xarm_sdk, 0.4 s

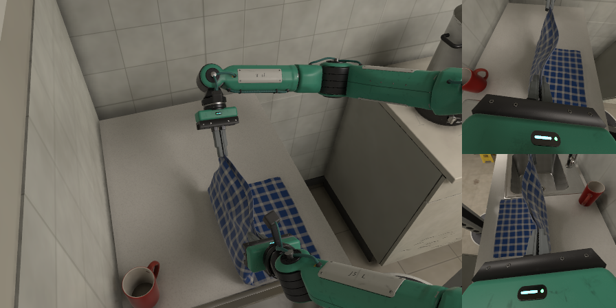R 643 -480 204, 7 76 -65, 99 2 13, 3. L 648 -209 201, 8 -77 -63, -99 0 -13, 3. Camera 835 175 973, -21 -63 -75, -95 31 1
right.set_servo_cartesian([642.8, -480.1, 203.9, 168.9, -48.7, 99.4])
right.set_gripper_position(20)
left.set_servo_cartesian([648.2, -209.2, 201.2, -167.9, -50.0, -99.5])
left.set_gripper_position(23)

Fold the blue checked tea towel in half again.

right.set_servo_cartesian([581.3, -480.6, 165.4, 152.1, -41.6, 114.6])
right.set_gripper_position(1)
left.set_servo_cartesian([596.4, -209.3, 163.3, -151.2, -42.2, -115.5])
left.set_gripper_position(38)
